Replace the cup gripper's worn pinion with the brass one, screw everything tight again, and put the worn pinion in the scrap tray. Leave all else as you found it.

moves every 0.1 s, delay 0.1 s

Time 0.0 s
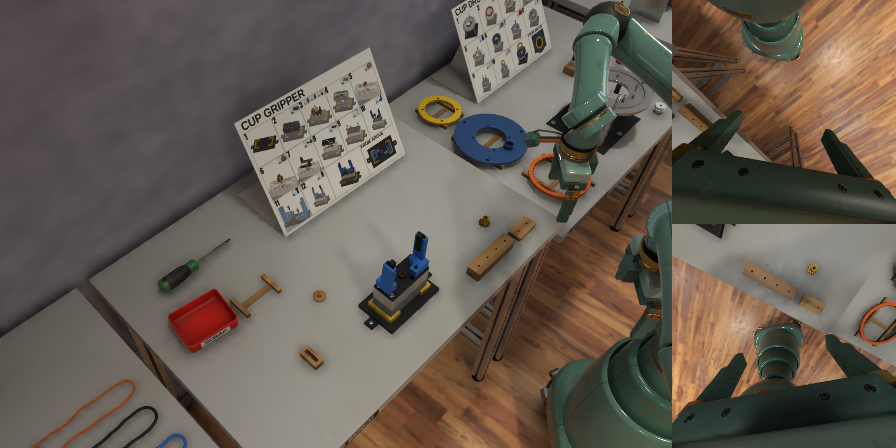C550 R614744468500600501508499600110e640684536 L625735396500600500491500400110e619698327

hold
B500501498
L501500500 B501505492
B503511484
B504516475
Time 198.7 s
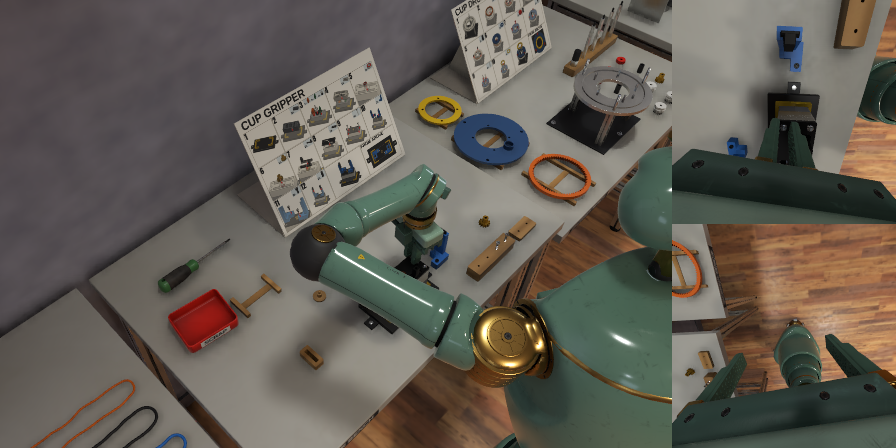C550 R688741464501600499582499442110e747705427 L539775453500600501547501412014e491703402

L499500499500553500500e503491502
L500500500500554500500
L500500500500554500500
L499500500500554500500
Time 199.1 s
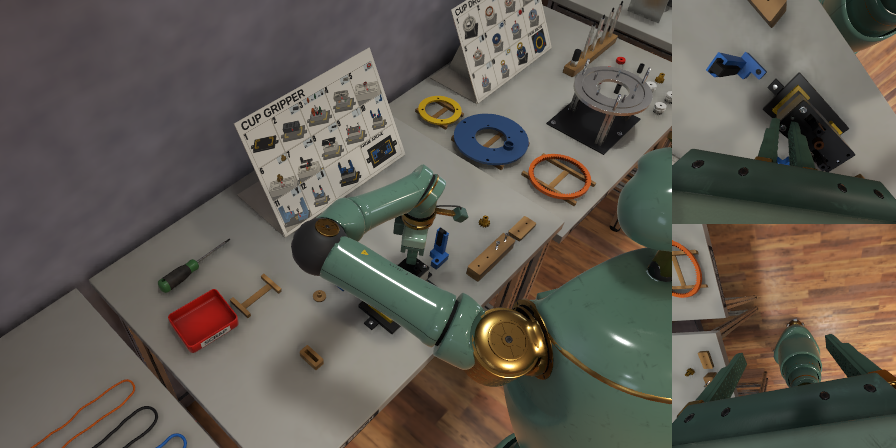C550 R688741464501600499582499442110e747705427 L539775453500600500467501406014e492700403

L499500500500550500500
L500500500500531500500
L500500501500507500486
L500500501500479500500
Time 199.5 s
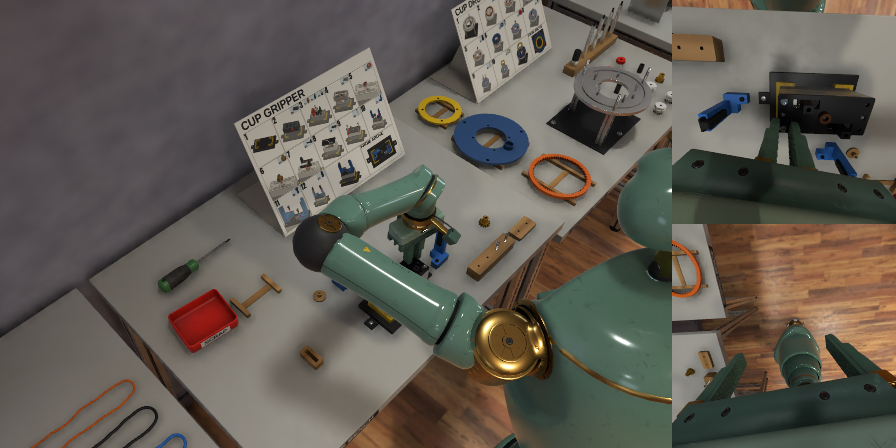C550 R688741464501600499582499442110e747705427 L539775454500600500415501447014e493698403

L500500500500456500500
L500500500500448500500
L500500500500446500500e499505500
L500500500500446500500
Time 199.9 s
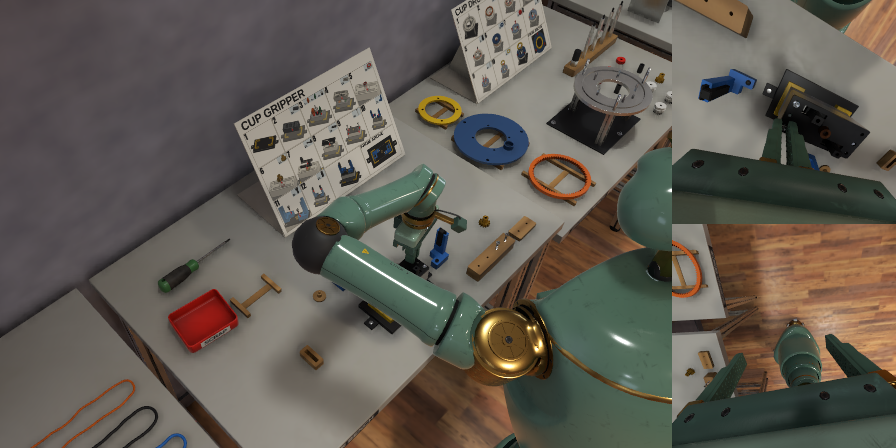C550 R688741464501600499582499442110e747705427 L539775454500600500455500411008e492700403

L500500500500446500500
L500500499500447500500
L500500499500447500500
L500500499500446500500
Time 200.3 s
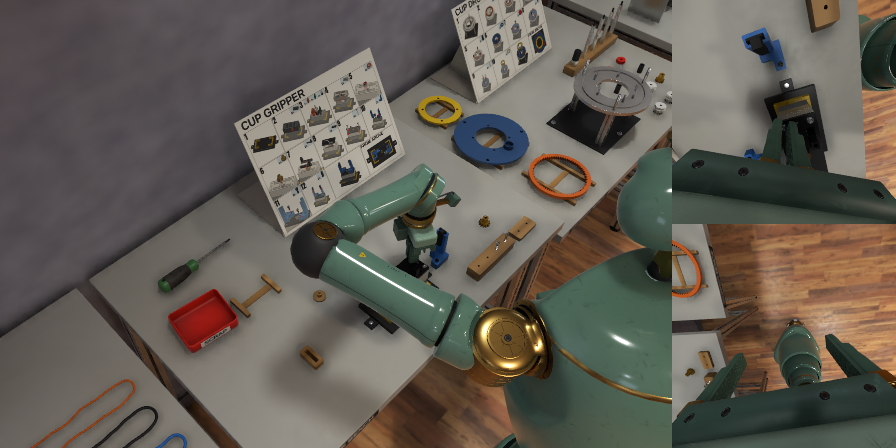C550 R688741464501600499582499442110e747705427 L539775453500600500535500406008e492702402

L500500499500446500500
L500500499500445500500e500505500
L500500499500447500500
L500500499500447500500
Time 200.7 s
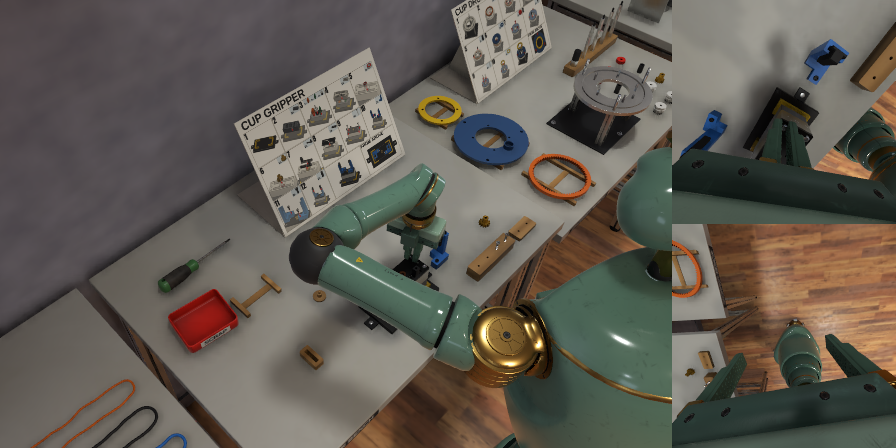C550 R688741464501600499582499442110e747705427 L540775453500600500593500463008e491706402

L500500499500446500500
L501500499500446500500
L501500499500446500500
L501500499500447500500
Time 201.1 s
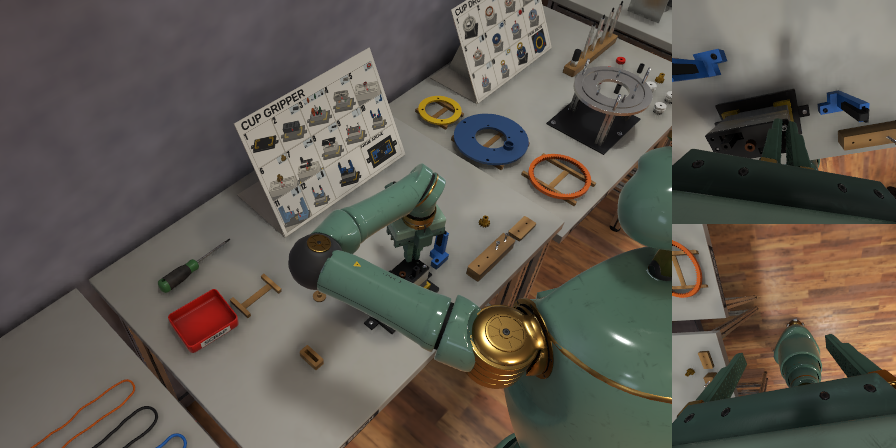C550 R688741464501600499582499442110e747705427 L540775454500600500590500544008e490709402

L501500499500447499500e500506500
L501500499500446499500
L501500499500446500500
L501500499500446500500
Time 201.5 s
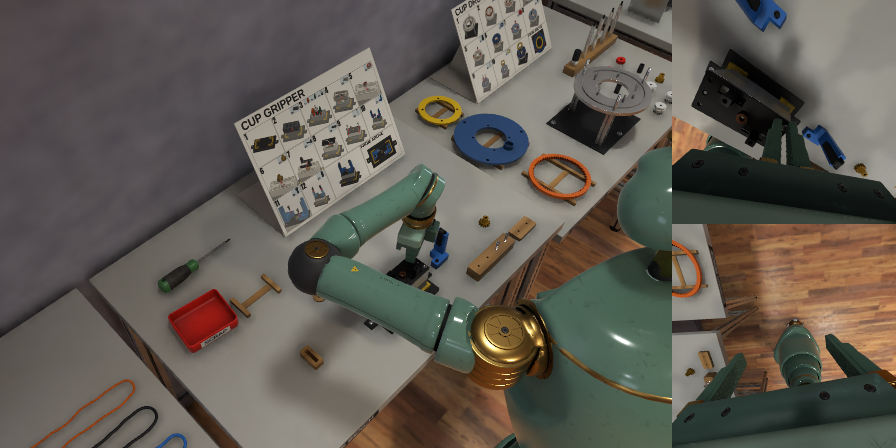C550 R688741464501600499582499442110e747705427 L540775454500600500529500596008e490712401

L501500499500451499500
L501500499500469499500
hold
hold
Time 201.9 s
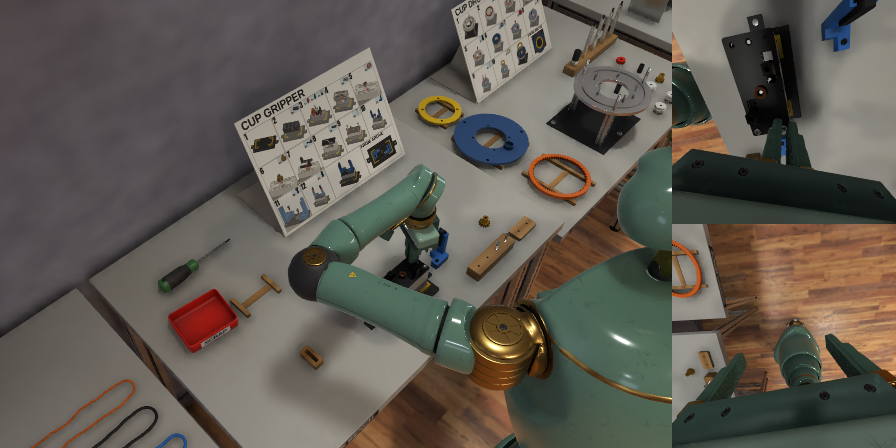C550 R688741464501600499582499442110e747705427 L540775454500600500462500592008e490716401

hold
L501500500500523500515
L501500500500546500506
L501500500500554500500
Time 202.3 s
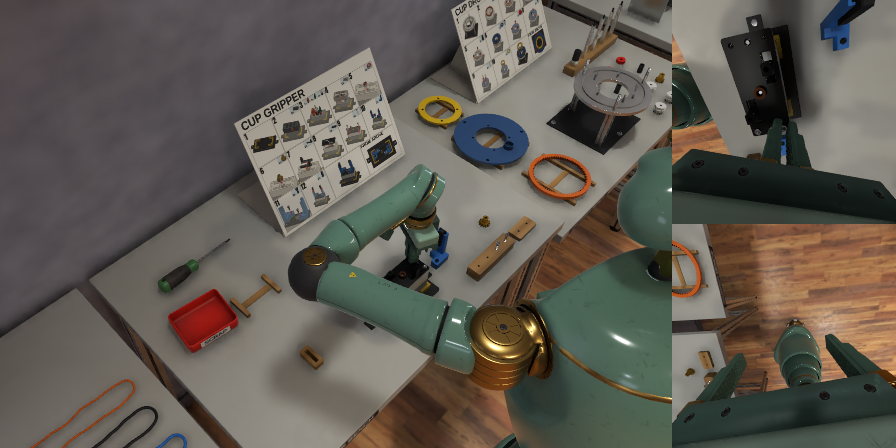C550 R688741464501600499582499442110e747705427 L540775454500600500474500596012e490716401

L500499500500555500500
L499499500500554500500e501488501
L500500499500554500500
L500499499500554500500
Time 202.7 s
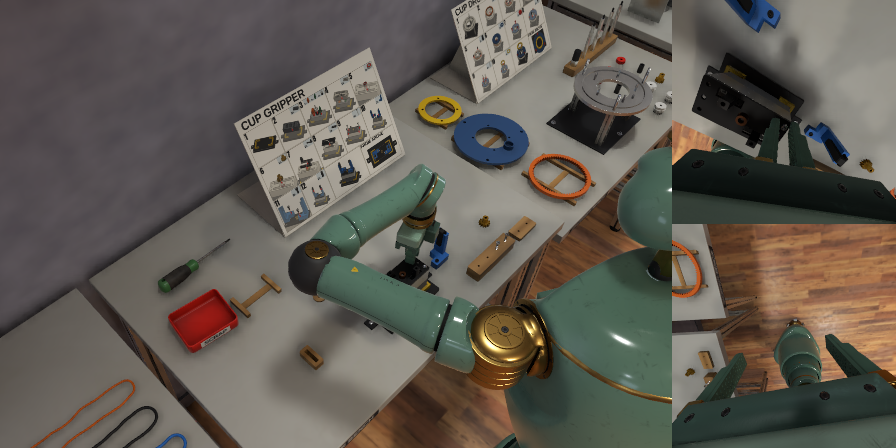C550 R688741464501600499582499442110e747705427 L540775454500600500554500584014e490712401

L500499500500554500500
L500500500500553500500
L500500500500554500500
L501499500500554500500
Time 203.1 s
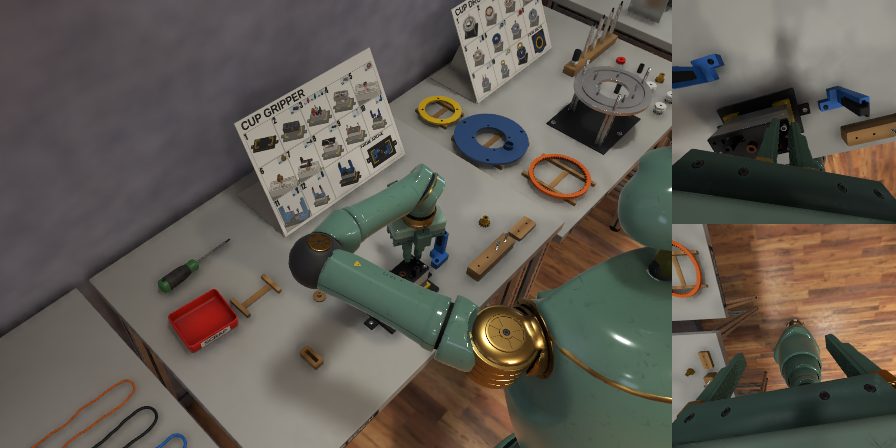C550 R688741464501600499582499442110e747705427 L540775453500600500598500517014e491708402

L500499499500553500500
L500500499500554500500e501489500
L500500500500554500500
L500499500500554500500
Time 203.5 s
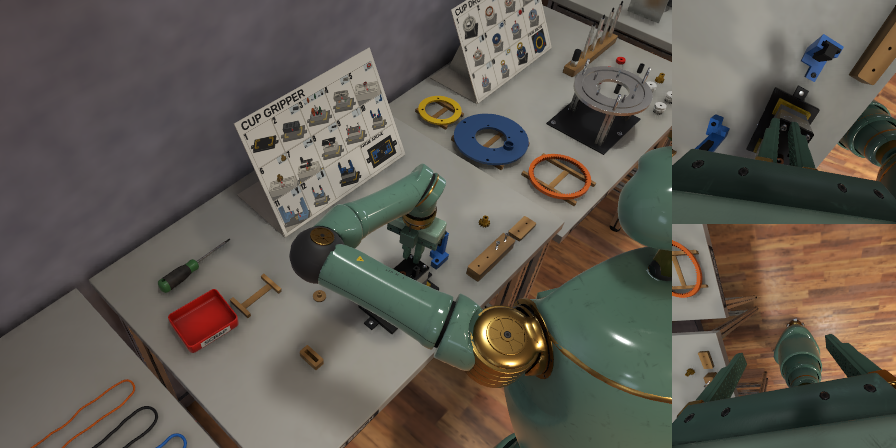C550 R688741464501600499582499442110e747705427 L540775453499600500579500438014e491704402

L500499500500554500500
L500500500500553500500
L500500499500554500500
L500500499500554499500
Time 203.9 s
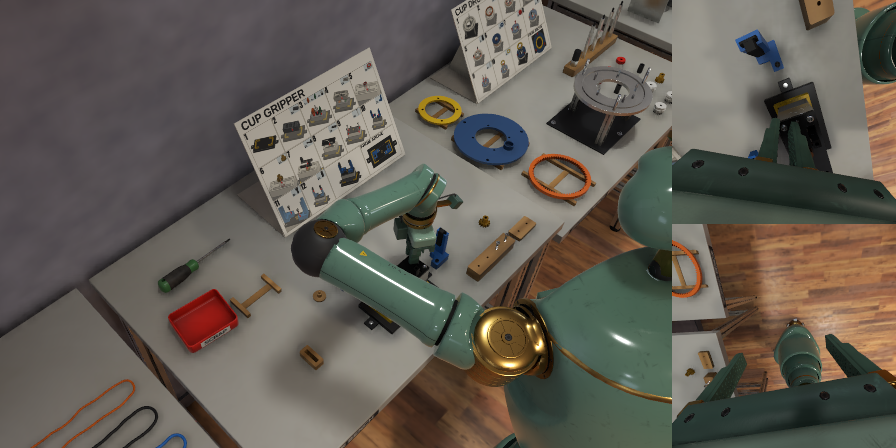C550 R688741464501600499582499442110e747705427 L539775454499600500508500400014e492701403

L499500499500554500500
L499500500500554500500
L500500500500550500500
L500500501500530500500
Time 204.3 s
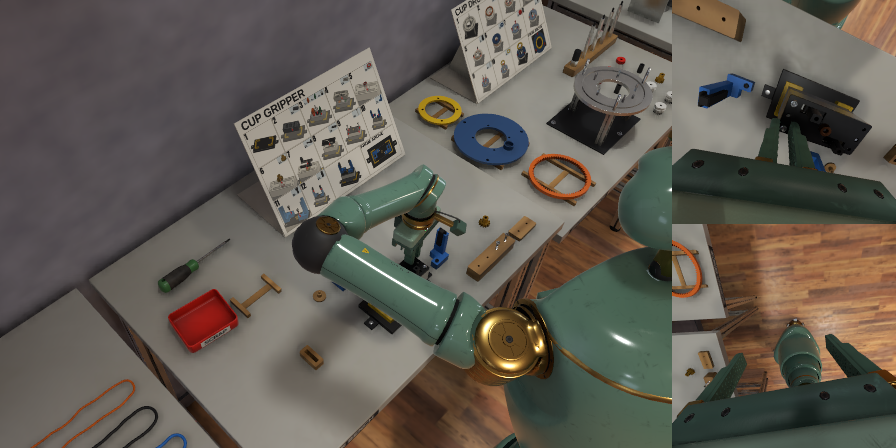C550 R688741464501600499582499442110e747705427 L539775454500600500431500427014e492699403

L500500500500506500486
L500500500500479500500e501498501
L500500500500457500500
L500500500500447500500
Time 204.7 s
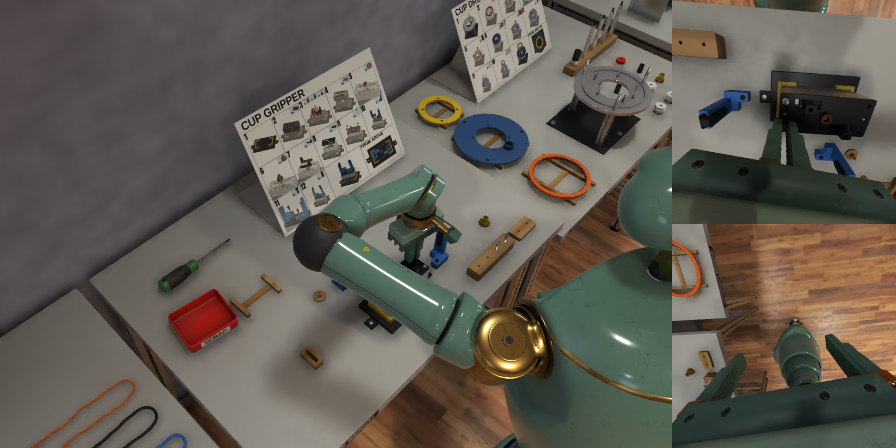C550 R688741464501600499582499442110e747705427 L539775454500600500423501436008e493697403

L500500500500446500500
L500500499500446500500
L500500499500446500500
L500500499500446500500
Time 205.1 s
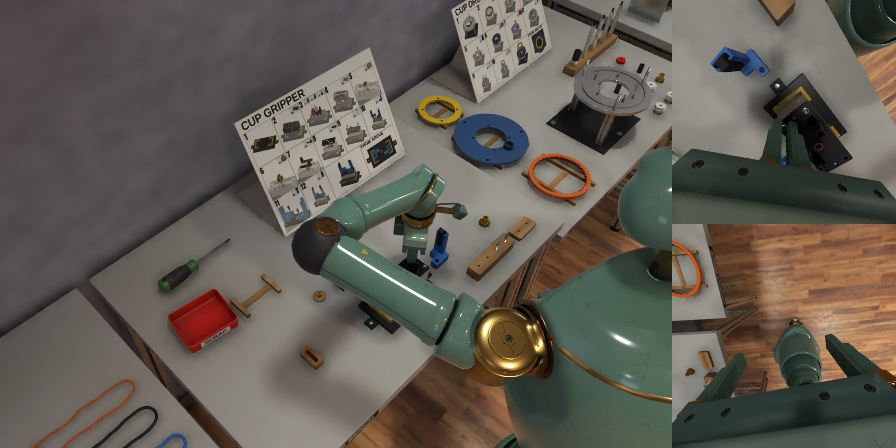C550 R688741464501600499582499442110e747705427 L539775454500600500494500400008e492700403

L500500499500446500500
L500500499500446500500
L500500499500446500500
L501500499500446500500
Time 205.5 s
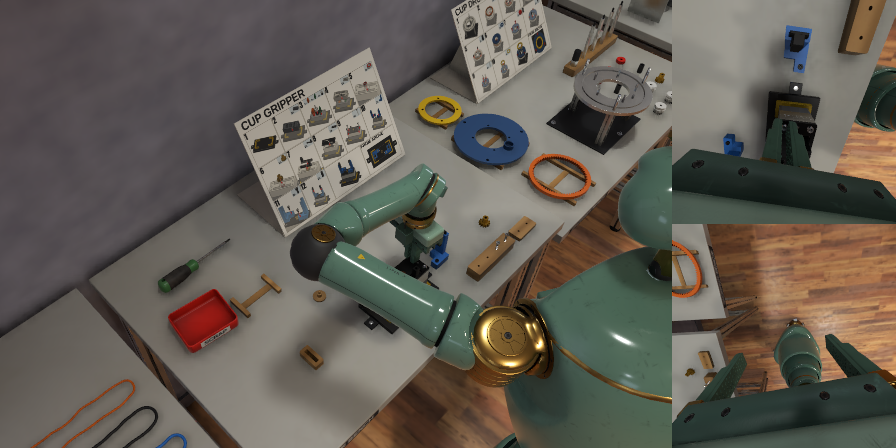C550 R688741464501600499582499442110e747705427 L539775453500600500570500428008e491704402

L501500499500447500500e499506500
L501500499500447500500
L500500499500446500500
L500500499500445500500
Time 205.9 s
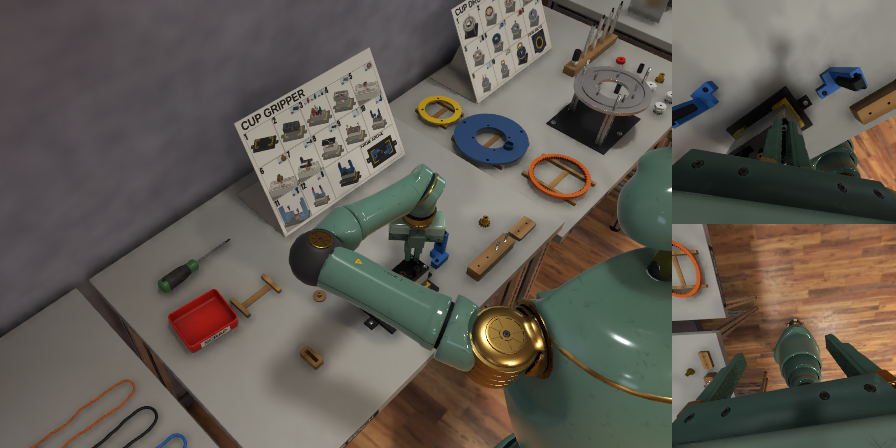C550 R688741464501600499582499442110e747705427 L540775453500600500600500503008e491707402

L500500499500446500500
L500500499500446500500e500506500
L501500499500447500500
L501500499500446500500
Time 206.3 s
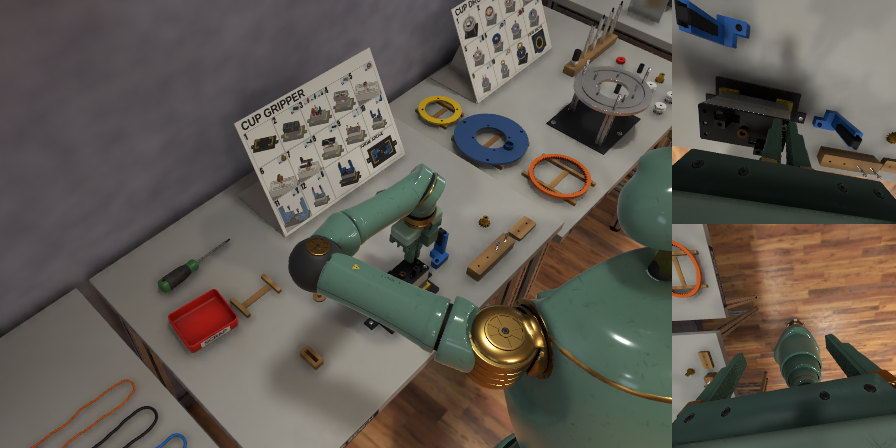C550 R688741464501600499582499442110e747705427 L540775454500600500565500576008e490711402

L500500499500446500500
L500500499500446499500
L500500499500450499500
L500500499500469500500
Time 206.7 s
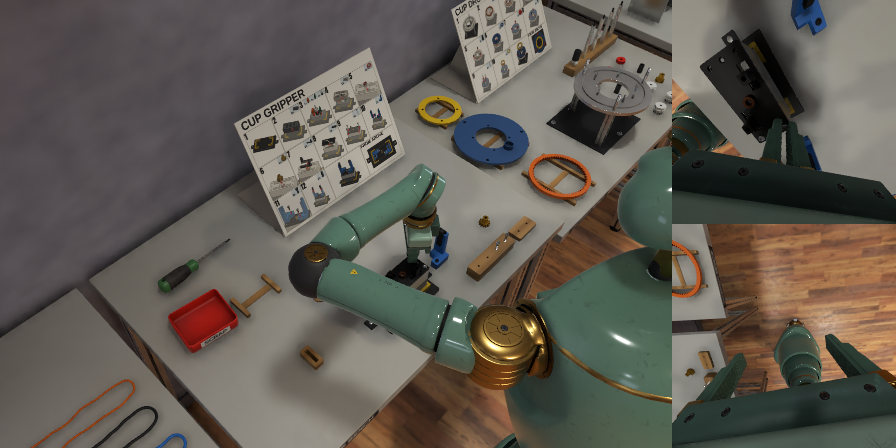C550 R688741464501600499582499442110e747705427 L540775454500600500487500599008e490715401

hold
hold
hold
L500500499500523500514
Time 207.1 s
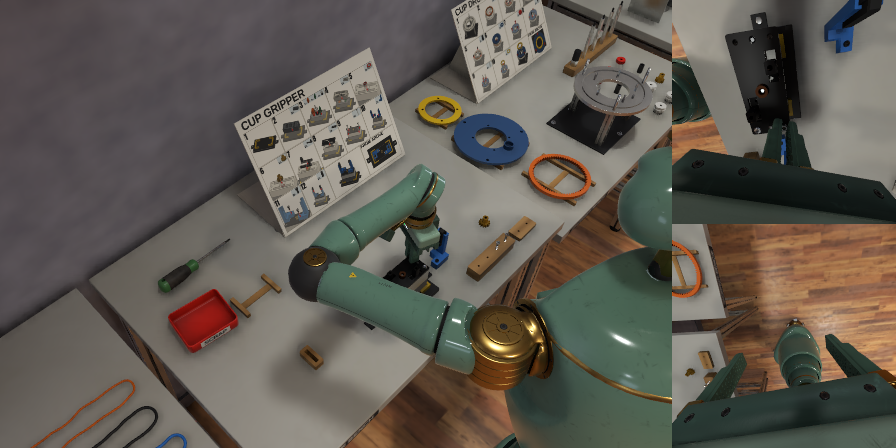C550 R688741464501600499582499442110e747705427 L540775454500600500461500592008e490716401

L500500499500546500506e500489500
L500500500500553500500
L500500500500554500500
L500499499500554500500
